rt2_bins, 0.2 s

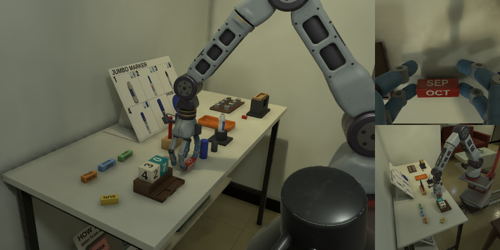R 804 -128 32, 0 1 -100, -46 -89 -1, 51, tips 19 -34 146, 18 34 146, -18 37 147, -18 -36 147. Base. Camera 780 825 536, 2 -93 -37, -100 -4 5

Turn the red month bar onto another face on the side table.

0 129 128 120 130 134 128 151 128 128 128 128 128 128 128 127 128 128 129 128 128 128 128
